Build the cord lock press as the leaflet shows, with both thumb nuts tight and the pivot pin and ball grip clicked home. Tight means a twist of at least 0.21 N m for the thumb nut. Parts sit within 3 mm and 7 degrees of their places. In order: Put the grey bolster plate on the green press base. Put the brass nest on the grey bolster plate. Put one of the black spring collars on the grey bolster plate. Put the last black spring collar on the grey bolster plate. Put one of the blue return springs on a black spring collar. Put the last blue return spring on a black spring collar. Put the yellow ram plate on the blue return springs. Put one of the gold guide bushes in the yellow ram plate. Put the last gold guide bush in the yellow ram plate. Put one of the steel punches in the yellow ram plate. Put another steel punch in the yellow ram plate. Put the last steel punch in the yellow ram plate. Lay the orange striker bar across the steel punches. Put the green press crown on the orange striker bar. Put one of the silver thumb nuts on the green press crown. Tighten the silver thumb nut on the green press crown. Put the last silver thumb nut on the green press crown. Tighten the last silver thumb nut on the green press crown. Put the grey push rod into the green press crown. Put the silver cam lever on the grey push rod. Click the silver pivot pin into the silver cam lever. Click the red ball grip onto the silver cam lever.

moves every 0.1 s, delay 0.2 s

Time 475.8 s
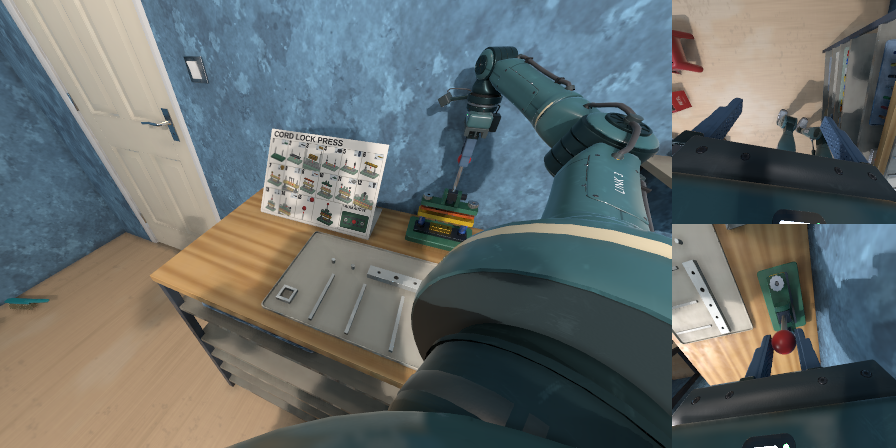C538 R587567403502600499537500593030e588531330 L388573241490599511563498577109e383535163 E458538

R500504500
R500504500
R500503500
R500502500
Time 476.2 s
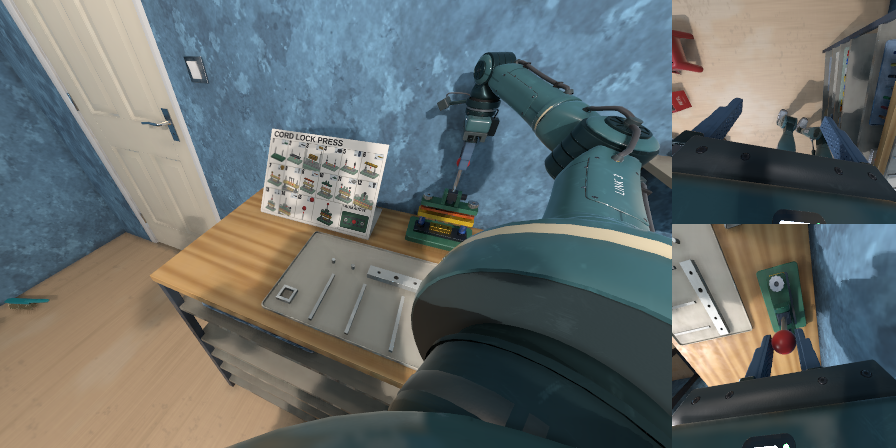C538 R587569403501600499537500593030e588532330 L388573241490599511563498577109e383535163 E458538

hold
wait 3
R500501500
R500502501
R500503500
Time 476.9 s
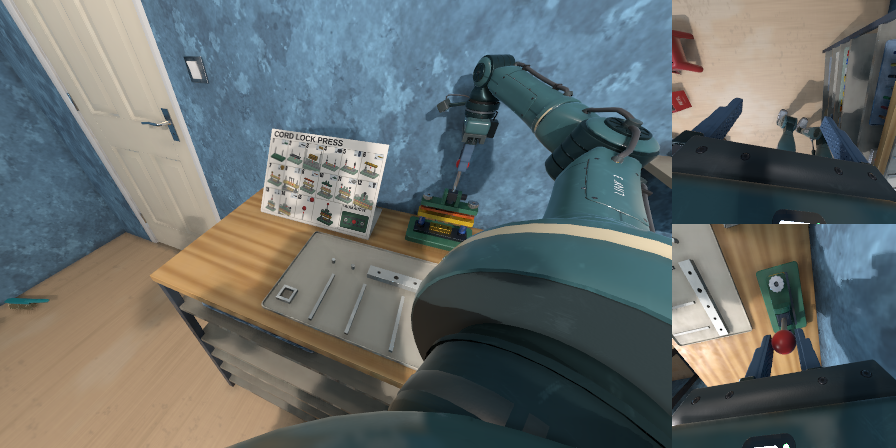C538 R587570403501600499537500593030e588532330 L388573241490599511563498577109e383535163 E458538

R500503500
R500504500
R500505500
R500505500
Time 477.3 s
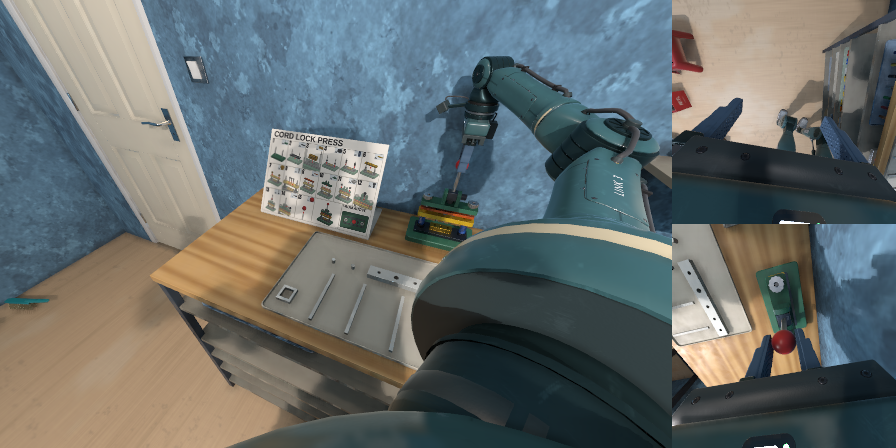C538 R587571404501600499537500593030e589532330 L388573241490599511563498577109e383535163 E458538

R501506500
hold
hold
hold
hold
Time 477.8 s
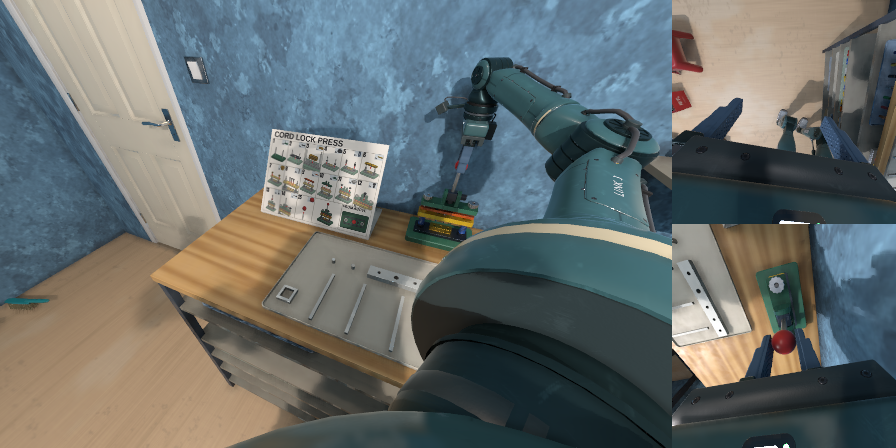C538 R587571404502600500537499593030e589533330 L388573241490599511563498577109e383535164 E458538

hold
R502507500
hold
R502508500
R502509500
R502510500
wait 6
R503508500
R503507500
R502505500
R502502500
R502500500
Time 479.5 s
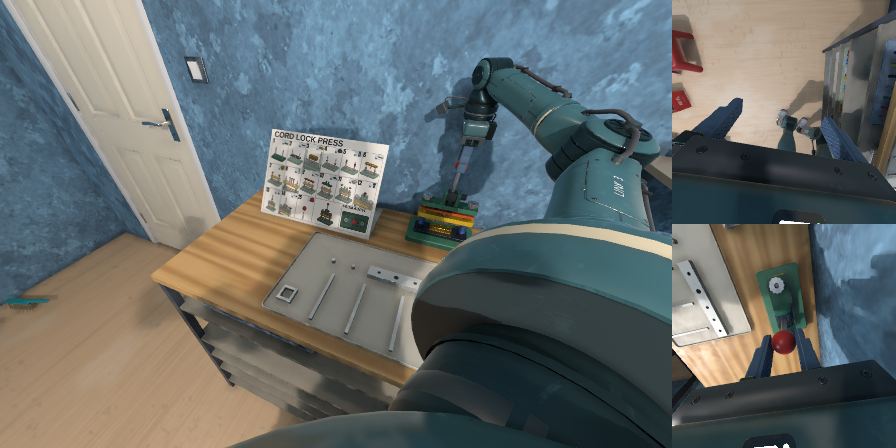C538 R587571404501600500537500593030e589533330 L388573241490599511563498577109e383535164 E458538

R502499500
R501497500500500500500
R500496500
hold
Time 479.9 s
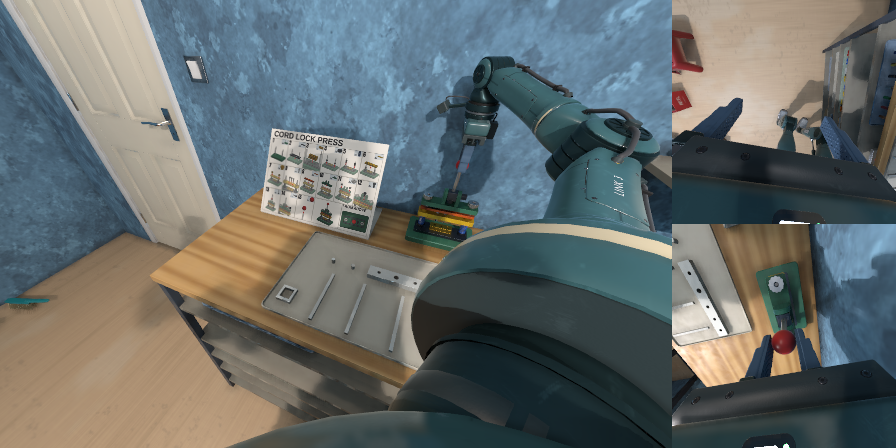C538 R587571403501600499537500593030e589532330 L388573241490599511563498577109e383535163 E458538

R499497500
hold
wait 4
R500498500
R500499500
